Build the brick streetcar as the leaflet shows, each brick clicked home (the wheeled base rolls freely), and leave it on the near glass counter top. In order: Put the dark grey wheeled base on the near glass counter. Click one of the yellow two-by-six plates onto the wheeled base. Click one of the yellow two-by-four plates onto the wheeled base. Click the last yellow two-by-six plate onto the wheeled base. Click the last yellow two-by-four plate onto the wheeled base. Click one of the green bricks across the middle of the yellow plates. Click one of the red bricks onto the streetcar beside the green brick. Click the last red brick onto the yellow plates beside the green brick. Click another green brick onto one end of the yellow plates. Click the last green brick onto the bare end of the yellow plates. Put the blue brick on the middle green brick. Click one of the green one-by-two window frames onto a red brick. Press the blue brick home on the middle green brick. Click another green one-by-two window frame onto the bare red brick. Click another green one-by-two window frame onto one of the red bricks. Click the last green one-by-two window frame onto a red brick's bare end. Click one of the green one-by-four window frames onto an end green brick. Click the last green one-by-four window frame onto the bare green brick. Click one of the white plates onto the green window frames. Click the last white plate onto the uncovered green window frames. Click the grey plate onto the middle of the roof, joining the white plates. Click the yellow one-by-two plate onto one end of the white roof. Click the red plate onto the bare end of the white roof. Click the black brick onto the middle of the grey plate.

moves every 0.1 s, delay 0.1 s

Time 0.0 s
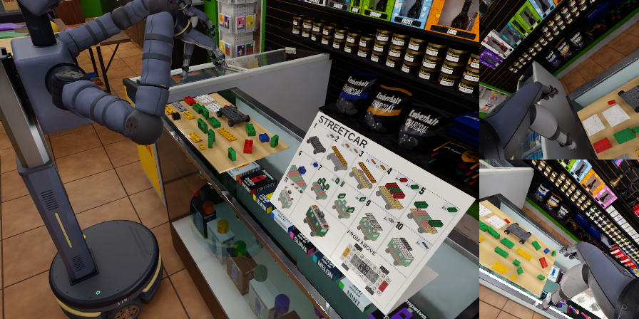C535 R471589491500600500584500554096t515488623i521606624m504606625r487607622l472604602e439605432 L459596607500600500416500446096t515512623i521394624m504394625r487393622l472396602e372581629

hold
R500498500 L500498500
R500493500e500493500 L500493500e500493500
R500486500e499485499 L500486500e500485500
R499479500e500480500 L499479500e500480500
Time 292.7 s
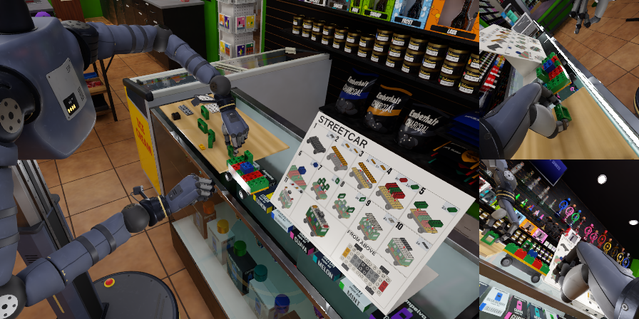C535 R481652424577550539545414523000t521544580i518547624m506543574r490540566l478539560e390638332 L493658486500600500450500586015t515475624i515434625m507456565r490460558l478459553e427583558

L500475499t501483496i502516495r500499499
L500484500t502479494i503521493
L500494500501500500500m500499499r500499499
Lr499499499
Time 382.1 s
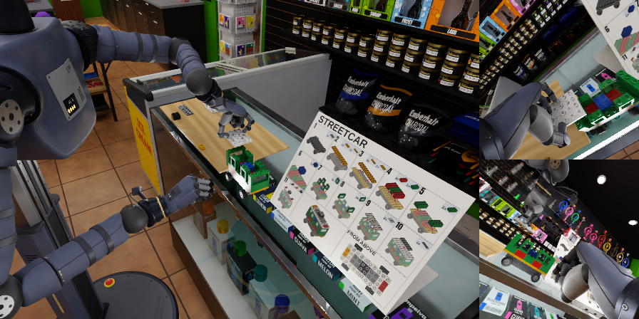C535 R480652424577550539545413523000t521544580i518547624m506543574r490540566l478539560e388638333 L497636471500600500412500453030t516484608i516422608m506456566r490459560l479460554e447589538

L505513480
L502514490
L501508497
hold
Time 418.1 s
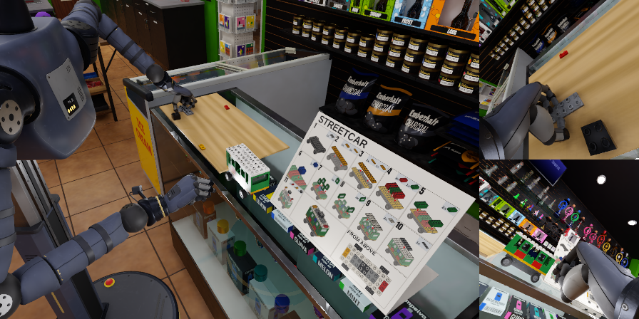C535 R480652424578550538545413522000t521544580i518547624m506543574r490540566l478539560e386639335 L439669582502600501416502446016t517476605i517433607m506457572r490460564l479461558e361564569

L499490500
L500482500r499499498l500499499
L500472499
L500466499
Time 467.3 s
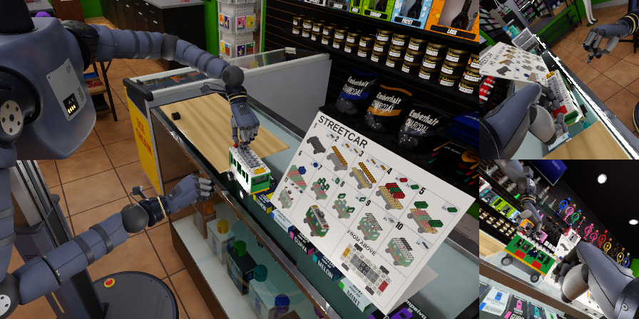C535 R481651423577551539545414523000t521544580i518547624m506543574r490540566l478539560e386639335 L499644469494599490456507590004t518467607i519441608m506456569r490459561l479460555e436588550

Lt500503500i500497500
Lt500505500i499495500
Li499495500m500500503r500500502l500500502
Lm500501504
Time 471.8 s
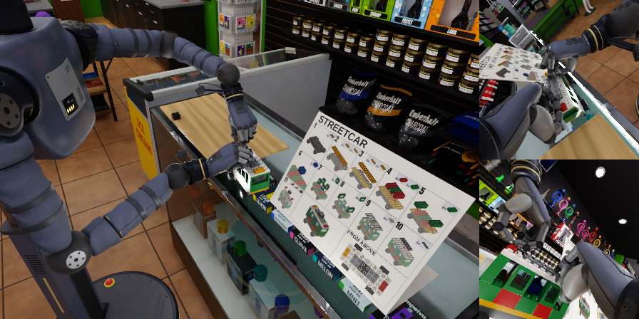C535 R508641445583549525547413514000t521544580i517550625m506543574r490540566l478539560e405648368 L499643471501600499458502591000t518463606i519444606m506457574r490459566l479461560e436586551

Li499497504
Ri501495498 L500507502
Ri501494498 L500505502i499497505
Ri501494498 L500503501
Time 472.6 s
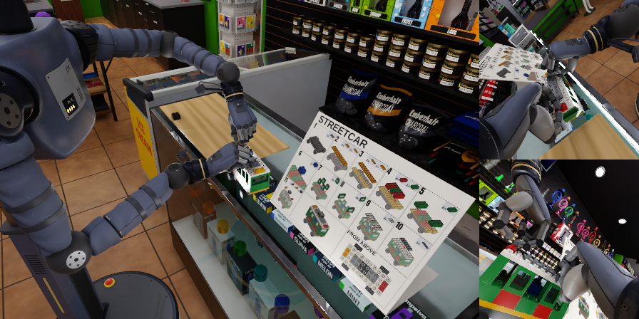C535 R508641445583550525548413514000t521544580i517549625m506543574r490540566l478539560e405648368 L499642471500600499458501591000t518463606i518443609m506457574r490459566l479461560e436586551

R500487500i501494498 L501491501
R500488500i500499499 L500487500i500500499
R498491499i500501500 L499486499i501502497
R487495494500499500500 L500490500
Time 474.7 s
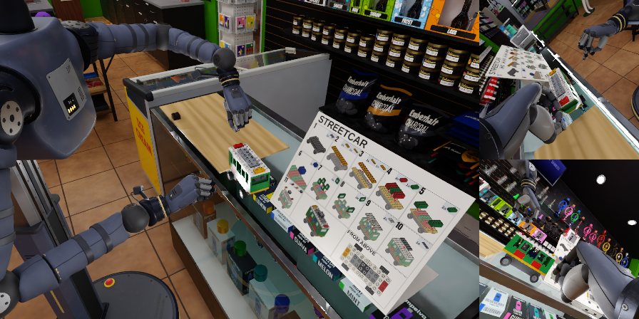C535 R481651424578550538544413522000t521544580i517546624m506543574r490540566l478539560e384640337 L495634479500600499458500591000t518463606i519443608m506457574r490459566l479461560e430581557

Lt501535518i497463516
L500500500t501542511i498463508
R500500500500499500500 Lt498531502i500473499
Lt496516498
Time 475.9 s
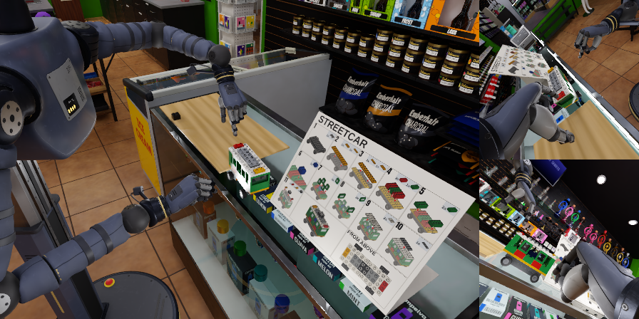C535 R481652424577550539544413522000t521544580i517546624m506543574r490540566l478539560e384640336 L490633487500600500458500591052t515498625i515406626m506457574r490459566l479461560e422580562

L468501542t500487500i500511500
L467503542501499501500t500488500i500511500
L467504542t500501500i500502500
L467506543t500491499i500511499m500500499r500500499l500500499
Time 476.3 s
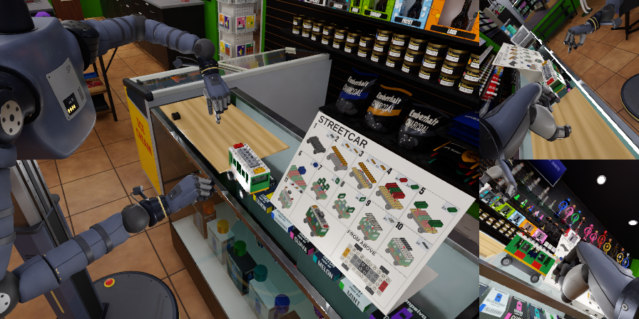C535 R481651424577550539544413523000t521544580i517546624m506543574r490540566l478539560e384640336 L476633504500600500457500590032t515485625i515420626m506457574r490459566l479461560e402575570

L467509543500500500500t500499500i500504500m500500501r500501500l501500500
L467511542t500497500i500503500m500500501
L468512542t501491499i501510499m500500499r499500500
L468512542500499501500t500498500i499500500m500499500e466486498
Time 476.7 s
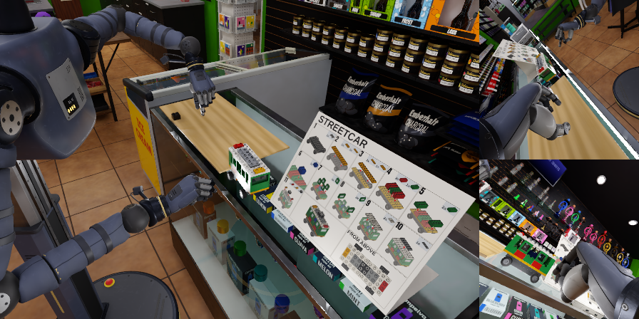C535 R481651424577550539544413523000t521544580i517546624m506543574r490540566l478539560e384640336 L462637523500600500457500590026t515482624i515426626m506457574r490460566l479461559e383568572

L468513542i499497500m500500501e466489497
L468512542m500500501e471489495
L468513541i500498500e475490495
L469512539r501500500
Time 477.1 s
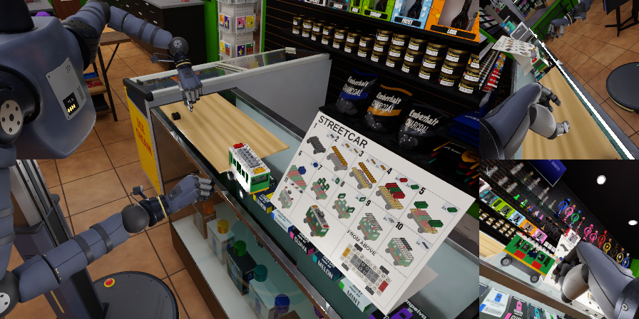C535 R481651424577550539544413522000t521544580i517546624m506543574r490540566l478539560e384640336 L448642541500600500456500590023t515480624i515426625m506456575r490460566l479461560e369562571

L473510536500499500500
L476511531
L481510525
L486510518
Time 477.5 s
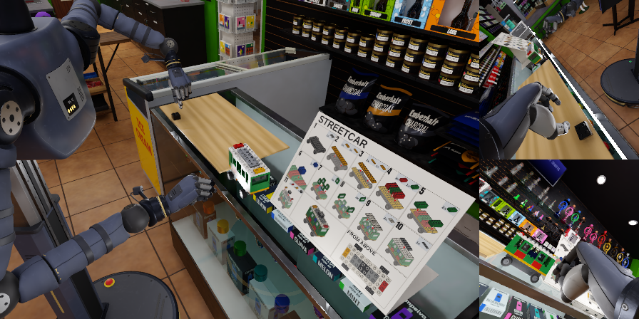C535 R481651424577550539544413523000t521544580i517546624m506543574r490540566l478539560e384640336 L436647556500600499455501589024t515480624i515426625m506456575r490460566l479461560e361560569

L491509512501500500500
L495505506
hold
L500500500
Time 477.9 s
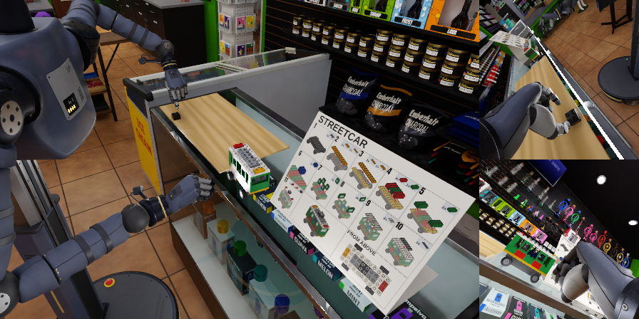C535 R481651424577550539544413523000t521544580i517546624m506543574r490540566l478539560e384640336 L432650562500600500455500589024t515480624i515426625m506456575r491460566l479461560e360560569

hold
L500502500
L500511500
L500521500
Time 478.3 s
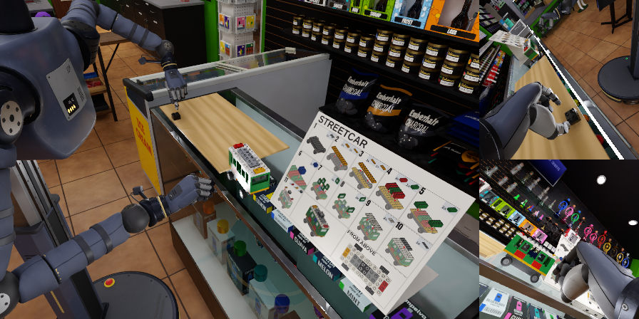C535 R481651424577550539544413523000t521544580i517546624m506543574r490540566l478539560e384640336 L432651562500600500455500589024t515480624i515426625m506456575r491460566l479461560e360560569

L500525500
L500525500
L500520499
L500514499
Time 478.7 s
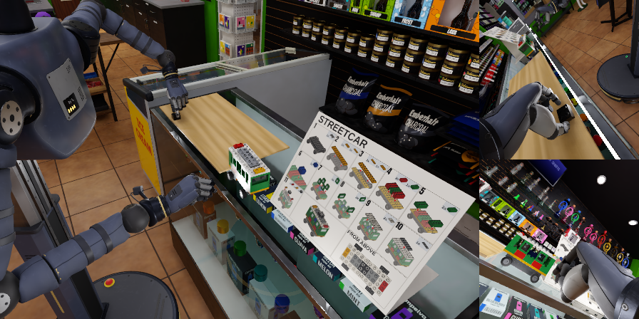C535 R481651424577550539544413523000t521544580i517546624m506543574r490540566l478539560e384640336 L432661562500600500455500589024t515480624i515426625m506456575r491460566l479461560e365563570

L500507500
L500502500
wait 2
Lt500495500i500505500
hold
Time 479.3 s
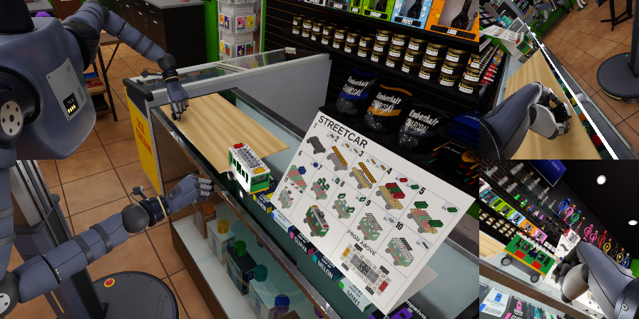C535 R481651424577550539544413523000t521544580i517546624m506543574r490540566l478539560e384640336 L432664562500600500455500589024t515480624i515426625m506456574r491460566l479461560e368564571

Lt500495500i500505500
Lt500496500i500505500
Lt500496499i501505499
Lt501481494i503520494m500500498r499500498l500500498
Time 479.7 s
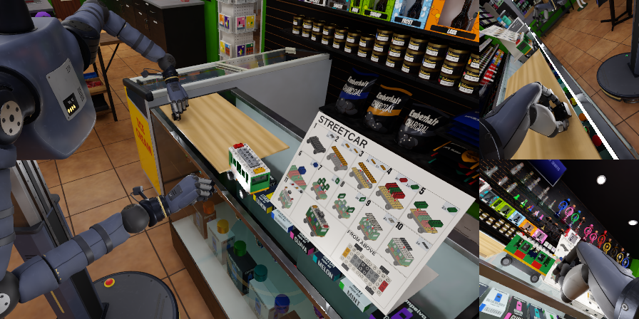C535 R481651424577550539544413523000t521544580i517546624m506543574r490540566l478539560e384640336 L432664562500600500455500589017t516475625i515430626m506457574r491460566l479461560e368564571

Lt503467487i505533486m500500497r500500497
Lt504462483i506537483m500500497r500500497l500500497
Lt505462483i506538482m500500497r500500497
Lm500500497r500500497l501499497
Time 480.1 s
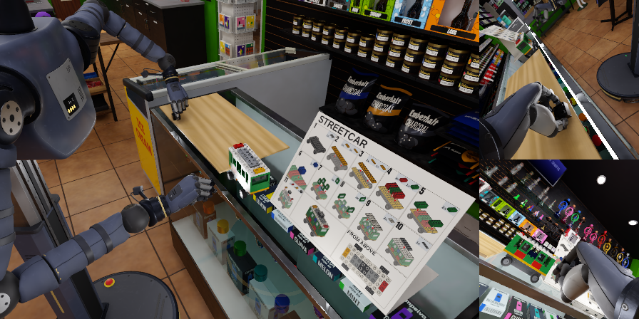C535 R481651424577550539544413523000t521544580i517546624m506543574r490540566l478539560e384640336 L432664562500600500455500589013t515472624i516432625m506456572r490460563l479461557e368564571

Lt505465484i507536484m500500497r500500497
Lt504469487i506532487m500500497r500500497l500499498
L500498500t502474490i505527490m500500497r500499497l500500498
L500496500t501478492i504524492m500500497l500500498
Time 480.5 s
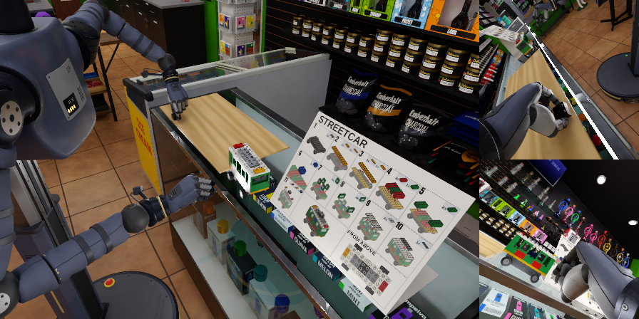C535 R481651424577550539544413523000t521544580i517546624m506543574r490540566l478539560e384640336 L432664562500600500455500589013t516472624i515432625m506456568r490460560l479460554e368564571

L500490500t501480494i503521494m500500497l500499498
L500484500t501481494i502520494r499499498
L499478499t501482494m500499498l500499499
L500475499t501482495i503519495r499499499l500499499
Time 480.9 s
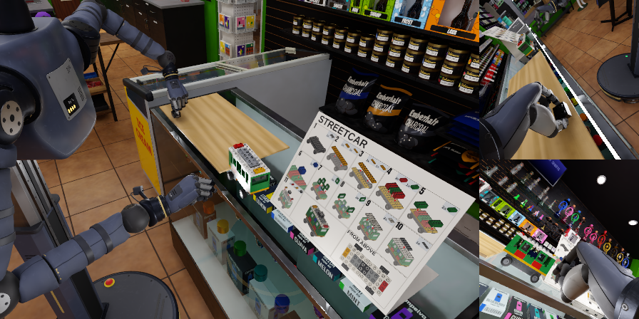C535 R481651424577550539544413523000t521544580i517546624m506543574r490540566l478539560e384640336 L432660562500600500455500589013t516473624i515432625m506456564r490459557l479459552e365563570

L500479500t502479494i504522493m500499499r500498499
L500489500t502475492i504526491
Li504525491
Lt502476492i504524492
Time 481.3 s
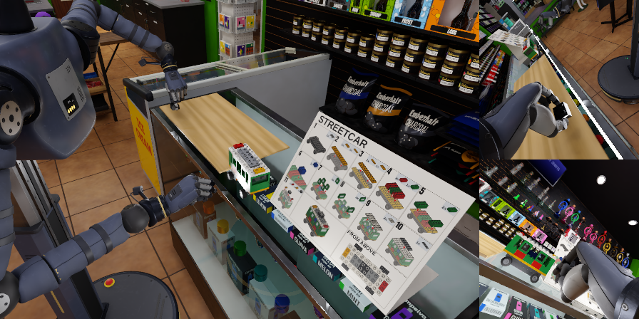C535 R481651424577550539544413522000t521544580i517546624m506543574r490540566l478539560e384640336 L432652562500600500455500589014t516473624i515432625m506455563r490457556l478458551e361560569

Lt502477492i504523492
L502495497500499500500t501481494i503519494
L507486492500497500500t501483495i503517495
L515481484500493500500t501485496i503515496
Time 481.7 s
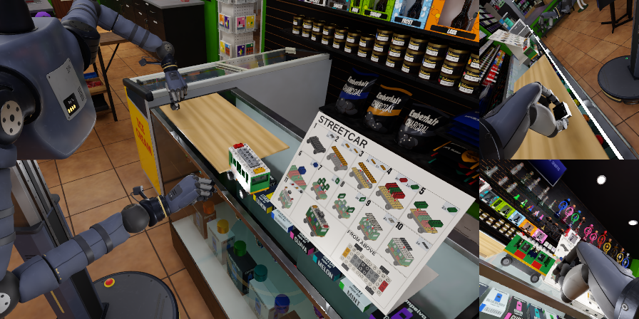C535 R481651424577550539544413523000t521544580i517546624m506543574r490540566l478539560e384640336 L432651562500600500455500589014t516473624i515432625m506455563r490457556l478458551e361560569

L523481475500490500500t501487496i503514496
L530484467500488500500t501488497i502513497
L535486463500486500500i501512497
L537487461499484500500t501488497
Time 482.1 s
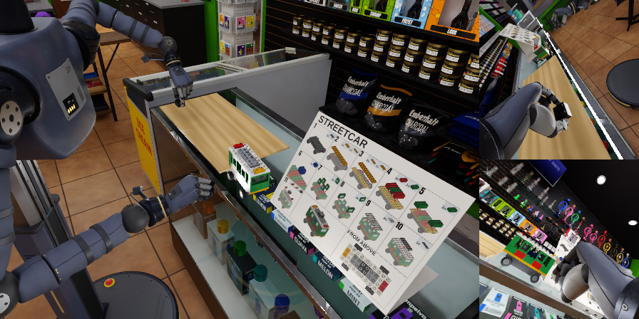C535 R481651424577550539544413523000t521544580i517546624m506543574r490540566l478539560e384640336 L441644552500600500443499582015t515473624i516432625m506455563r490457556l478458551e361559569

L537487461499483499500t501489497i501511497
L536487461500482499500
L535487461500481500500
L535488461499481500500
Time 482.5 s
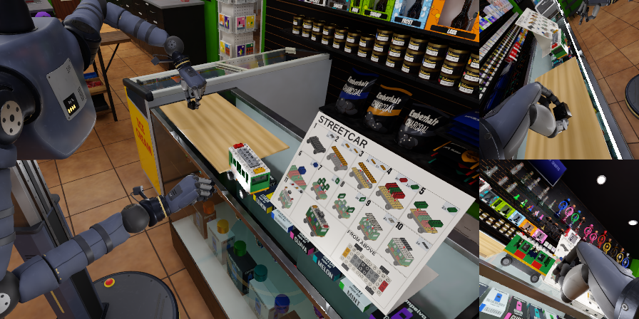C535 R481651424577550539544413523000t521544580i517546624m506543574r490540566l478539560e384640336 L457638535500600500425500566015t515474624i515432625m506455563r490457556l478458551e370560571

L535488461499481500500i501510498
L533489461500480500500
L532491461500480499500
L530493460500480499500
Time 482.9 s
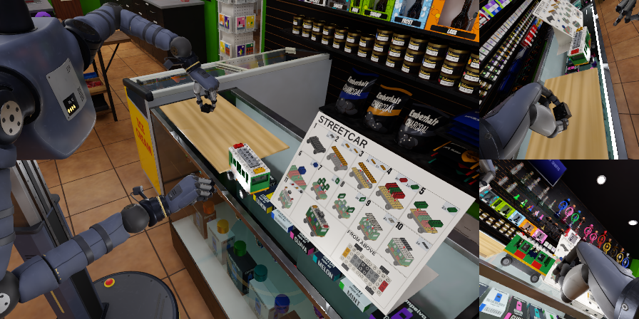C535 R481651424577550539544413523000t521544580i517546624m506543574r490540566l478539560e384640336 L471634519499600500410499543015t516473624i515432625m506455563r490457556l478458551e385569572

L528495457500480499500e556526489
L526497455500480499500e560527482
L525498453500480499500e563528474
L523500452500480500500
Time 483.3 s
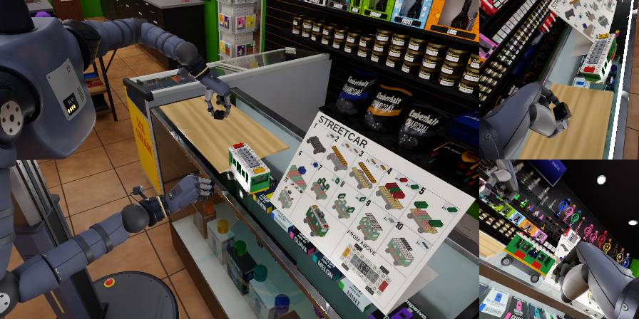C535 R481651424577550539544413523000t521544580i517546624m506543574r490540566l478539560e384640336 L484631501500600499401501516015t516473624i515432625m506455563r490457556l478458551e408580568

L523500451500481500500
L524500451500482500500
L524500450501483500500
L522500452501484500500e548511445
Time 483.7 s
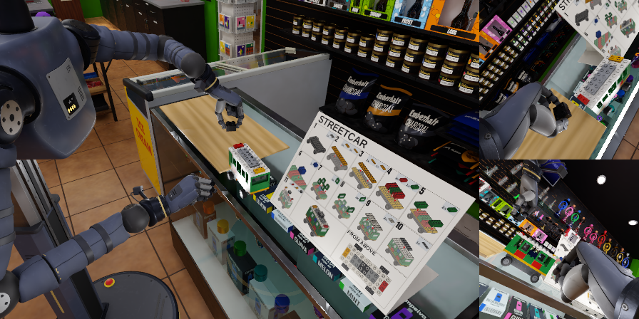C535 R481651424577550539544413523000t521544580i517546624m506543574r490540566l478539560e384640336 L494631480501600499401500487015t516473624i515432625m506455563r490457556l478458551e434592550

L521501455500486500500e539506448
L518503461500489500500t500490498i502511497e529505454
L515505467500492499500e521504461
L511509476500494499500e513505471
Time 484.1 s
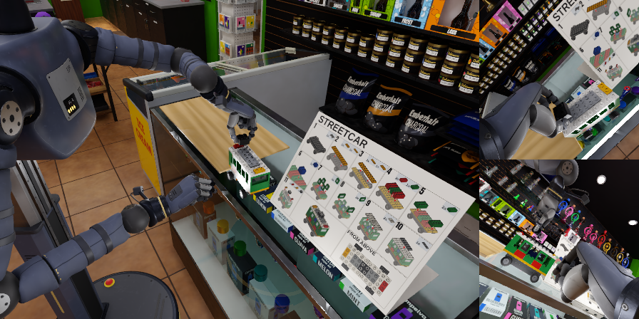C535 R481652424577550539544413522000t521544580i517546624m506543574r490540566l478539560e384640336 L503632461500600499406500467015t515473624i515432625m506455563r490457556l478458551e451596528

L507512486500495500500
L503510493500497500500
hold
hold
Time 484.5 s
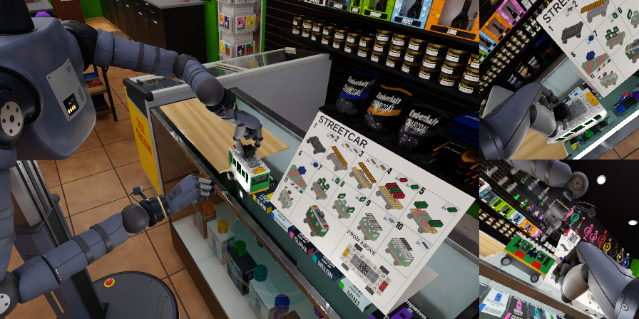C535 R481651424577550539544413523000t521544580i517546624m506543574r490540566l478539560e384640336 L506636453501600500408500460015t515474624i515432625m506455563r490457556l478458551e455598519

hold
hold
L500502501500499500500
L501503502501497500500
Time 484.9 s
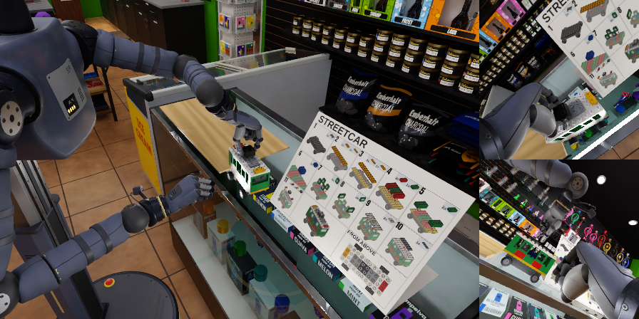C535 R481651424577550539544413523000t521544580i517546624m506543574r490540566l478539560e384640336 L506636453501600500408501460015t515474624i515432625m506455563r490457556l478458551e455598519

hold
L500502501
L500502500
L500502500
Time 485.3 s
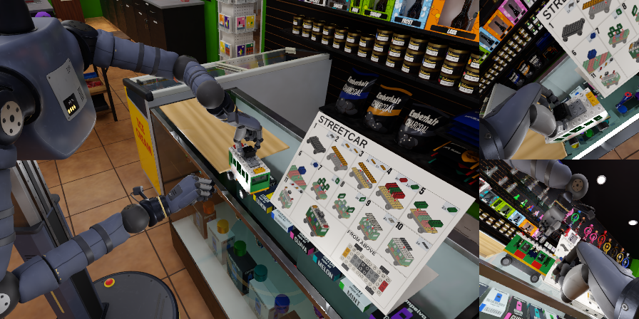C535 R481651424577550539544413523000t521544580i517546624m506543574r490540566l478539560e384640336 L506637454501600501409501458015t515474624i515432625m506455563r490457556l478458551e455598518

L500502500
L499502500
hold
hold
